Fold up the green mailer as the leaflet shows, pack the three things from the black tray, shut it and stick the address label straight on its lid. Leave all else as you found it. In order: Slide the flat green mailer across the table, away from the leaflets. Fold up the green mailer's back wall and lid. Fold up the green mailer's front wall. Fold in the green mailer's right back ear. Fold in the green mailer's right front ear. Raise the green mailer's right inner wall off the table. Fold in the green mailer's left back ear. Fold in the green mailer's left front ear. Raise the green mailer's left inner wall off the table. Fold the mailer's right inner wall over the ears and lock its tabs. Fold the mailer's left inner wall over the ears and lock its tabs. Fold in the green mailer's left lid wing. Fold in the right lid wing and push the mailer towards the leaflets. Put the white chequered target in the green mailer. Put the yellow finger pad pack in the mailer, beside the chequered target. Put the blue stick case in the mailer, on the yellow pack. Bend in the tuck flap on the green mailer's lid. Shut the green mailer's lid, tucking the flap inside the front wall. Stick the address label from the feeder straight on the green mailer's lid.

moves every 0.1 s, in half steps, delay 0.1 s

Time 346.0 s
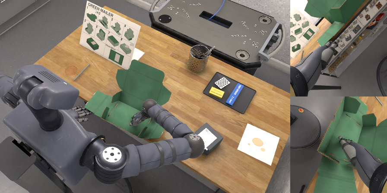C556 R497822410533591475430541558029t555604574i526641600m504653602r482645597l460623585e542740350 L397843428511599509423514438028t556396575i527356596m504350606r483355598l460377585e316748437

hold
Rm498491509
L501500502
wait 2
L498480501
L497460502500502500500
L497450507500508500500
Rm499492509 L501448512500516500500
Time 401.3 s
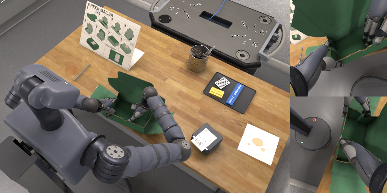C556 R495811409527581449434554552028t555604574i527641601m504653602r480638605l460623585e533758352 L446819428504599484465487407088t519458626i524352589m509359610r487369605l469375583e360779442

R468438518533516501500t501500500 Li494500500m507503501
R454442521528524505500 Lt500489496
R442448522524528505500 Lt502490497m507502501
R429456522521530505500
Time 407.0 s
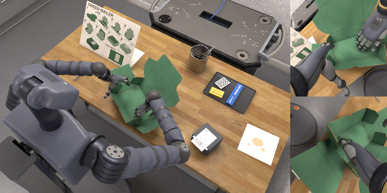C556 R502822424533591474430542557029t556604574i526641600m504654601r482644598l460623585e532761351 L458801454488596473429473435096t515536606i521370607m504370608r487369604l470376585e364757461

Rm500489511 L526544506498524528500
L528560505496516522500
L525570504495508514500
Rm500489511 L521572502496502508500
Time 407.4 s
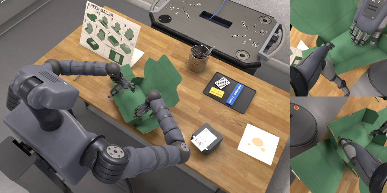C556 R502822424533591475430542557029t556604574i526641600m504654601r482644598l460623585e532761351 L462811455465590475426457448096t515536606i521370607m504370608r487369604l470376585e379758462

L513568501e518518487
R504504495 L506552501500500500500
R504482495m499489512 L501526502
R499468496490510493500m500489511 L497516500
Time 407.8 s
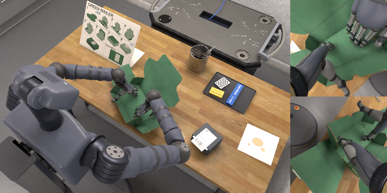C556 R502821423534590474430543557028t556604574i526641600m504652604r482644598l460623585e532761351 L465822456464590475427456448096t515536606i521370607m504372607r487369604l470376585e384761459

R490474497490528493500m500492507 Lm501497501
R483484500491540494500m500504496 Lm501496501
R479490498494544495500m500508492 Lm501494500
R480492497495546496500m500509491
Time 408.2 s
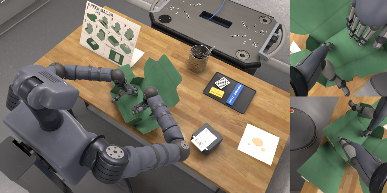C556 R499816422530587461445549568024t556604574i526641600m504645610r482644598l460623585e532760353 L465822456465591476426458448096t515536606i521370607m504373608r487369604l470376585e384762459

R484494495495544496500m501506493 Lm501493500
R485498496495540496500 Lm501493499
R486506495494536499500m500502498 Lm501492499
R491518494496528498500
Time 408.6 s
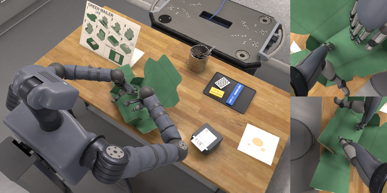C556 R495815420518585450471553580028t556604574i526641600m505653602r482644598l460623585e530762354 L465822456466591476426458448096t515536606i521370607m504373609r487369604l470376585e383762459

R495532494496518498500 Lm501491498
R498534494497510500500 Lm501490498
hold
R503516498 Lm501490497
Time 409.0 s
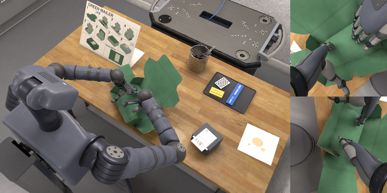C556 R493819418512585449481553583029t556604574i526641600m504655600r482644598l460623585e528765353 L465822455466591476426458447096t515536606i521370607m504371609r487369604l470376584e383762459

Rm500498502
Rm500498503 Lm502491496
R504512499493498500500m500498503 L497516500m502490496
R506512498492494499500 L495514494493496507500
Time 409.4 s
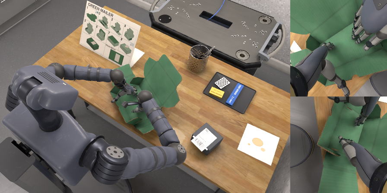C556 R493819418512586450481551584029t556604574i526641600m504655601r482644598l460623585e528765351 L465822455466591476426458447096t515536606i521370607m504371609r487369604l470376584e383762459

R508512494492488499500 L491512484493490507500m502490496
R512512489490484500500m500497503 L488512474493486507500
R514512485490480500500m501496504e510488500 L485512466493482507500m503495498
R514510482492474499500m502495506 L484512457492478506500m503501501
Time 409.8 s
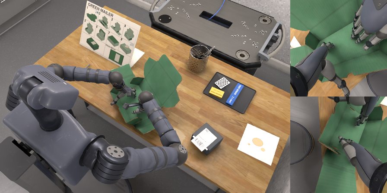C556 R495819417517586451474552582030t556604574i526641600m502657597r482644598l460623585e529764350 L463822451468591473431458441096t515536606i521370607m503359603r487369604l470376584e382763458

R513508481492472499500m503494507 L482510454494476505500m503505504
R510508480492472499500m505494508 L479508451494474505500
R509508481492472499500m505493509 L479506451495474506500m501510508
R510508483492472499500m506492510 L482506451495474506500m499512509
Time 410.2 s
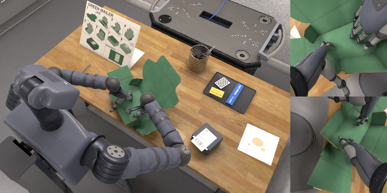C556 R498819415526586455460552576031t556604574i526641600m501658595r482644598l460623585e532762349 L461822442474591467443458430096t515536606i521370607m507355599r487369604l470376584e379766456

R511508485492472499500m507491511 L483508453494474505500m498515510
R509508486492472499500m507490511 L484508455494476505500m498518510
R506508488492476499500m507490512 L484508457492478506500m498520511
R505508489492480499500m507489512 L486510463492480506500m498519509
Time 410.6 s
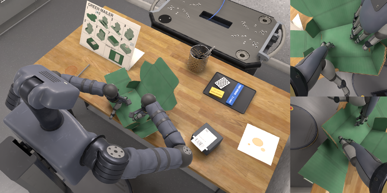C556 R500819413534586461447552567030t556604574i526641600m503657597r482644598l460623585e534761347 L458822433480591463456458420096t515536606i521370607m506364605r487369604l470376584e378770453

R505510489492484499500m507489512 L488510474494486505500m498516508e500506493
Ri500499500m507488513
Rm506488512 Lm498508505
Rm506488512 Lm499505504
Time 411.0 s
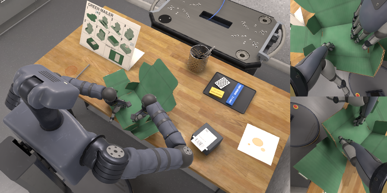C556 R500819413536586464442551563028t556604574i526639602m504655600r482644598l460623585e534760346 L457822429483591462463458417096t515536606i521370607m504376610r487369604l470376584e379772451

Ri501505494m506488512 Lm498503503
Rm506488512 L495504494m498502503
R504508492 L494496495m498500503
L487490502492498503500m498500502
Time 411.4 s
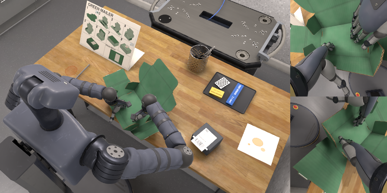C556 R500819413535586464441550563028t556604574i527640601m504654601r482644598l460623585e534760346 L457822429482590461463457418096t515536606i521370607m504375611r487369604l470376584e379772451

R503506490i500503496m505488512 L467492516m499499500
R501506492m504488511 L460496519m501496497
R503506493 L469500508m501495496
R503506493m503490509 L480502497m501496497
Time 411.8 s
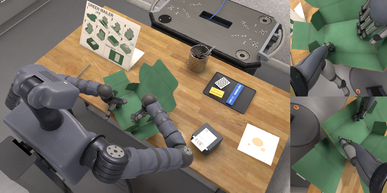C556 R500819413536586464441551563027t556604574i526641601m507651605r482644598l460623585e534760346 L450820431482589459464455418096t515536606i521370607m503373610r487369604l470376584e373770453

Rm502492507 L489502488
Rm501493507 L493500483
Rm500493506 L492500479
R504508495m500494506 L491502474r500502502
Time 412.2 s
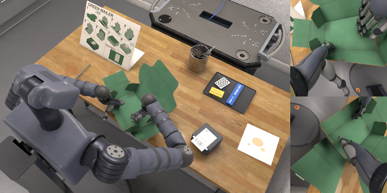C556 R500818412536586463441551562027t556604574i526641601m508650605r482644598l460623585e534759347 L448820429482589459464455418096t515536606i521370607m504370608r488367603l470376584e370771452

Rm499495505 L490502473
Rm498497503 L492502471
L493502470r500505504
R505508496494500495500m497497503 L496502471
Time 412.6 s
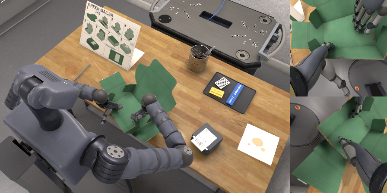C556 R500818412536586463440551562026t556604574i526641601m510650606r482644598l460623585e534759346 L446820423482589459464455418096t515536606i521370607m504369608r488366602l470376584e370772451

Rm496498502 L496502471r500506504
L496502471r500506504
Rm495499502 L498504474
Rm493498502 L498504480
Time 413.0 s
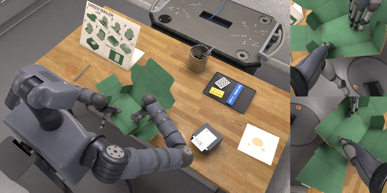C556 R500818412536586463440552561027t556604574i526641601m511650605r482644598l460623585e534759346 L445820417482590459464456418096t515536606i521370607m504369607r487368603l470376584e371774449

Rm492499501 Lr500505504
Rm491499501 Lm501503502r500506504
R506508501m491499501
Rm490499502
